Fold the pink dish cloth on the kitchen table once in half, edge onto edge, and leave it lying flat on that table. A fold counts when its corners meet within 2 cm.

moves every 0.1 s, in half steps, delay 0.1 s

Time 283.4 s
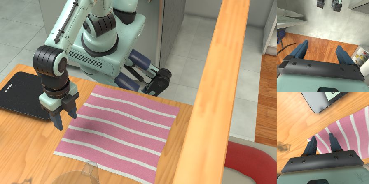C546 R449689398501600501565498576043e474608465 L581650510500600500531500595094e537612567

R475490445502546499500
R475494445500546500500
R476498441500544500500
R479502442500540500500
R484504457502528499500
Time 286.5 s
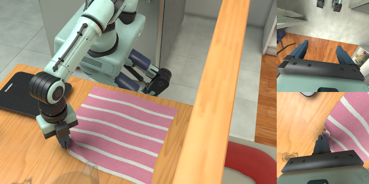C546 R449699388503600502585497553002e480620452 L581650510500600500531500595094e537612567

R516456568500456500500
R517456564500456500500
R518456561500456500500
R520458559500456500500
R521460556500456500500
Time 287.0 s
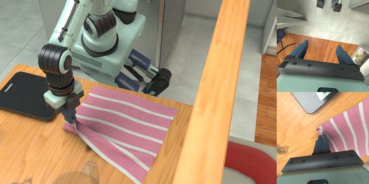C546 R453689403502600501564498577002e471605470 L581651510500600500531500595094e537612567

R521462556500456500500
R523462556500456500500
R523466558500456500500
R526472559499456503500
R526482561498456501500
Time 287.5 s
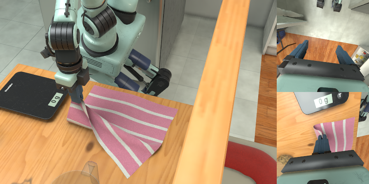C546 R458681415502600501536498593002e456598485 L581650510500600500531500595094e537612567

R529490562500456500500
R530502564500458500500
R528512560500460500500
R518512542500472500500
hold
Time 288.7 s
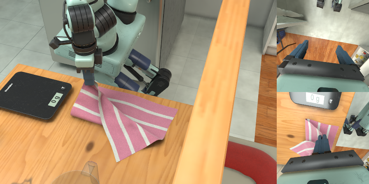C546 R465680431501600501498499600002e444597498 L581650510500600500531500595094e537612567

R513542553498460501500
R509552554498456501500
R507562553498456501500
R506568549500458500500
R502566537500470500500
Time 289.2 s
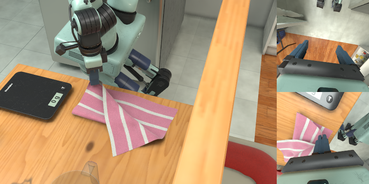C546 R467690441500600500469500595002e439598502 L581650510500600500531500595094e537612567

R502560525500482500500
R500544513
R500528506500498500531
hold
hold
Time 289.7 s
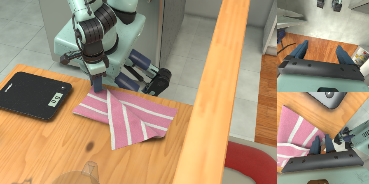C546 R467701445500600500459500591033e439599500 L581651510500600500531500595094e537612567

hold
R500498500
R497484505
R494470508500500500484
R499458498
R507458483501500502490
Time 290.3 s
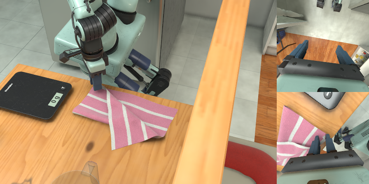C546 R466698446500600500459500591017e438599502 L581650510500600500531500595094e537612567

R516480465505500503500
R518506460509500503500
R513534468
R507546483
R503542495
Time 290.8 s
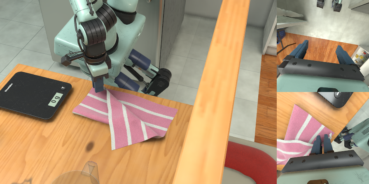C546 R469697440499600504459496591012e441598496 L581651510500600500531500595094e537612567

R500528500501500502512
R497514505
R497506509500500500520
R494502515
R493502517497500499513
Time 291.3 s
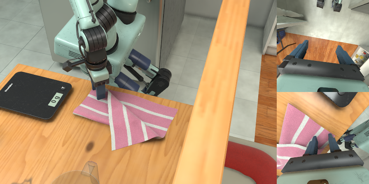C546 R469702441498600504459496591037e444598492 L581650510500600500531500595094e537612567

R491502518
R493502517497500499500
R494502513496500499500
R496498508495500497497
R501476496495502497496
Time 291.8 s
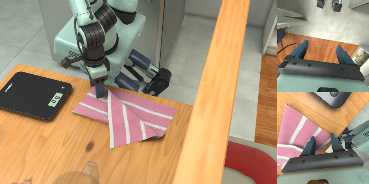C546 R468702444499600501459498591049e441598496 L581651510500600500531500595094e537612567

R505450484497506499500
R510430461500516500500
R514426441502528499500
R518438422502538499500
R522452415502542499496
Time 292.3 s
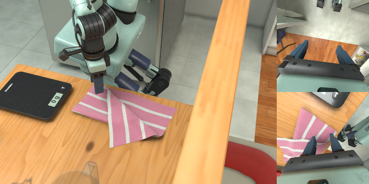C546 R469690437500600500470500595046e441598498 L581650510500600500531500595094e537612567

R524464412502544499500
R522474413502544499500
R522482413502542499500
R522488413500542500497
R522492413501542502500
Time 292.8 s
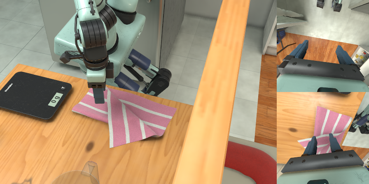C546 R474684418501600502501498600039e453598486 L581650510500600500531500595094e537612567

R522496413500544500500
R523500410500544500500
R522504408500542500496
R524508406500542500500
R523514404502542499500
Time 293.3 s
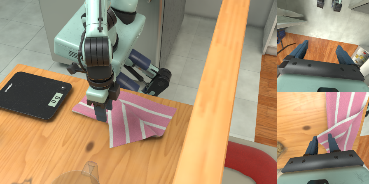C546 R479683399501600503533497594035e472604472 L581650510500600500531500595094e537612567

R522522408502538499500
R520526420500532500500
R514520447500520500500
hold
hold
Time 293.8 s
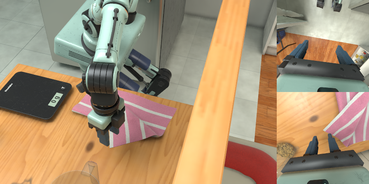C546 R483687383502600504554496584035e486618456 L581651510500600500531500595094e537612567

R499500498
hold
hold
R503528514500508500500
R505556528500516500500
R504572532500516500500
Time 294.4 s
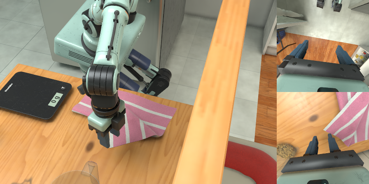C546 R483689383502600503556496582035e486619455 L581650510500600500531500595094e537612567

R502566525498512501500
R500554513
R502540506
R501524502
R501510502500500500489
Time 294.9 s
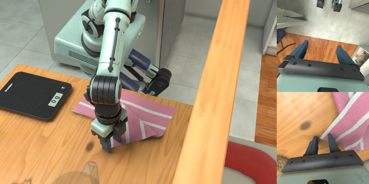C546 R484702387502600502562497578035e488618456 L581651510500600500531500595094e537612567

R503502503
R504502507500500500490
R508502510500500500490
R508502512500500500493
R510502511502500499493
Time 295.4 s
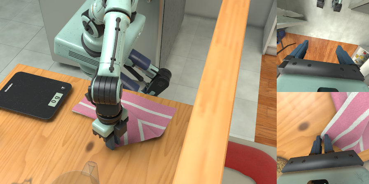C546 R484702388502600502562497578014e488618457 L581650510500600500531500595094e537612567

R510502511502500499494
R508504510
R509500509500500500495
R516480510500502500500
R524456509500504500500
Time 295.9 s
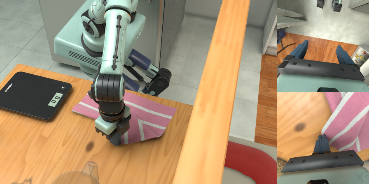C546 R486702391502600503562497578002e487616458 L581651510500600500531500595094e537612567

R537430515500510500500
R548418524500514500500
R560416535499518503500
R566422541499520503500
R573432549501522502500
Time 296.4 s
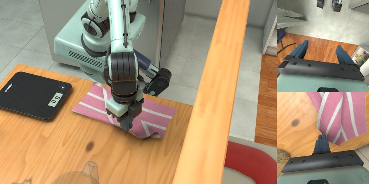C546 R495687395502600502569497573002e484610465 L581650510500600500531500595094e537612567

R575446555500524500500
R575466560500524500500
R573486562498524501500
R569506561499524503500
R563518555501522502500
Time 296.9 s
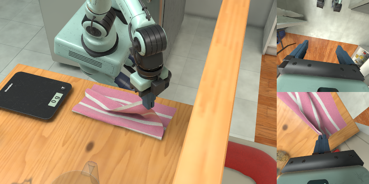C546 R511679407501600501580499560002e477604471 L581650510500600500531500595094e537612567

R542518537
R521510518500508500500
R506504506
hold
hold
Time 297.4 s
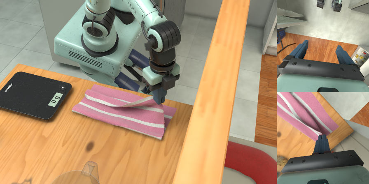C546 R518681413500600501585499553002e476604473 L581650510500600500531500595094e537612567

hold
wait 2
R518522515500508500500
R536546532500514500500
R551570544500518500500
R550580542498518501500
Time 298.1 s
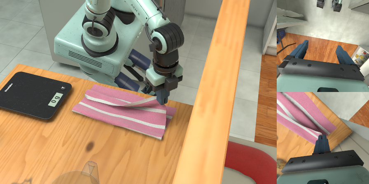C546 R522686417500600501587499549002e477604473 L581650510500600500531500595094e537612567

R537578534498514501500
R524568522
R512546511500504500500
R506528504500502500532
hold
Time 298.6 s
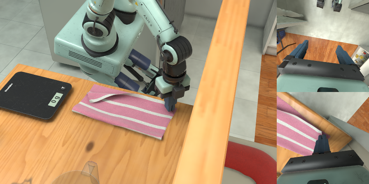C546 R528700422500600500591500542002e484606472 L581651510500600500531500595094e537612567

R500506500
hold
R500498500
R504484501
R509468501500500500484
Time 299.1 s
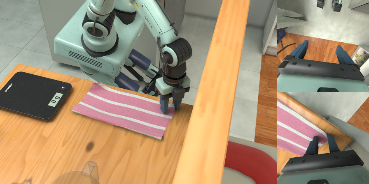C546 R528701422500600500591500542034e485606472 L581651510500600500531500595094e537612567

R501458496
R484458490502500499484
R467478484503500495500
R460504480504500492500
R470532485504500492500
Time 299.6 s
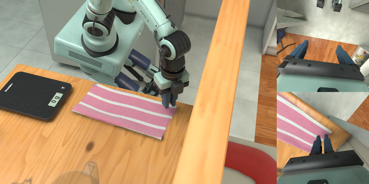C546 R526694420501600500591499542013e481605472 L581650510500600500531500595094e537612567

R485548492
R496544499
R498530501500500500511
R504514501
R509506503500500500522
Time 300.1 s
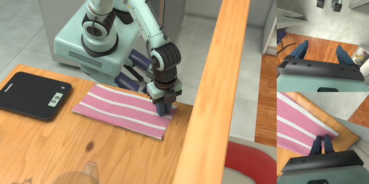C546 R523701419504600502591496542024e483606471 L581651510500600500531500595094e537612567

R515502506
R516502510500500500513
R518502509499500503500
R518502509
R515502506497500505500
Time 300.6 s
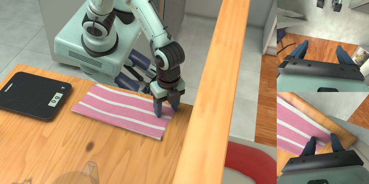C546 R525702420503600501591497542050e484606471 L581650510500600500531500595094e537612567

R508498504497500505500
R499476503
R489448506499498503497
R470420510500488500497
R451410516500476500495
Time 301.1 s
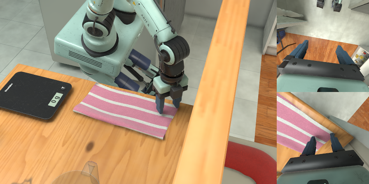C546 R526697421500600500591500542047e483605472 L581651510500600500531500595094e537612567

R432416523500466500500
R418430527501460502496e379490515
R413446531501458502500
R409458530501458502496
R407470531500458500500
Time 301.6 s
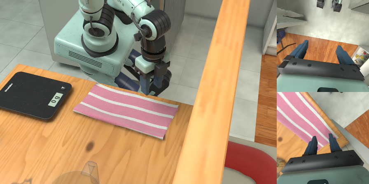C546 R511681427500600500577500564035e460602475 L581651510500600500531500595094e537612567

R407478531500458500496
R406484533501458502500
R403490532501456502500
R399496533501456502500e395534533
R397502534501458502500
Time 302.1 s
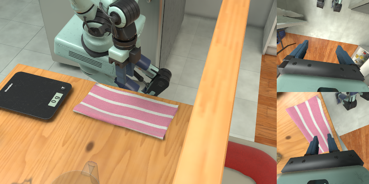C546 R490677433500600500552500585031e437605481 L581651510500600500531500595094e537612567

R403508532500464500500
R416512528500470500500
R446510520501480502500
R472506511
hold
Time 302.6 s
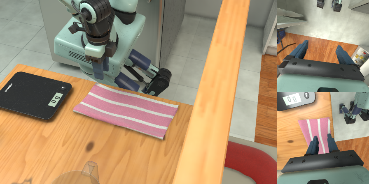C546 R473678439500600499532500595031e418613489 L581650510500600500531500595094e537612567

hold
hold
R492536513502500499475
R486570528502500499468
R481592538e475516513
R481592538e475514513
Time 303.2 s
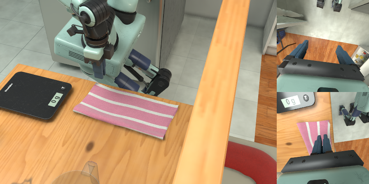C546 R471683441500600500531500595000e416613490 L581651510500600500531500595094e537612567

R484576535e480512511
R485560532
R488542527
R490530520
R496522512
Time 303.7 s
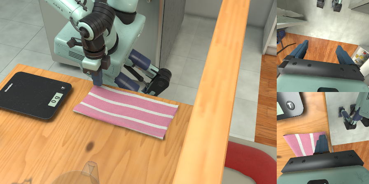C546 R468699449500600501531500595000e413616493 L581651510500600500531500595094e537612567

R497516505
hold
hold
hold
R505472503500500500500
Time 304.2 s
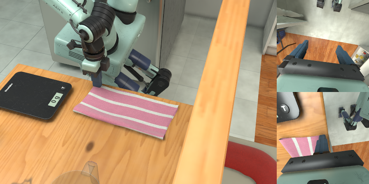C546 R467702450500600500531500595000e412616493 L581650510500600500531500595094e537612567

R515440501500500500517
R536410501
R559400499500500500538e523482488
R584404499
R603414500500500500526
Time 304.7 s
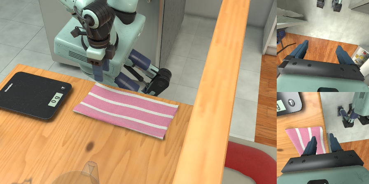C546 R474687450500600500531500595043e414614494 L581650510500600500531500595094e537612567

R616428500
R625440501502500499524
R630452499
R630460497
R619470496
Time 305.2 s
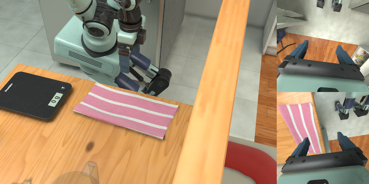C546 R499673450499600500531500595094e431606485 L581650510500600500531500595094e537612567

R602478498
R567488499
R534494499
hold
hold
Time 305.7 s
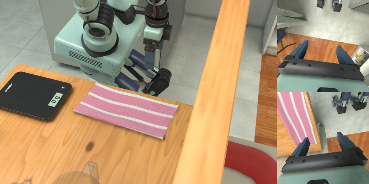C546 R515670449500600501531500595094e447602480 L581651510500600500531500595094e537612567

hold
hold
hold
hold
hold
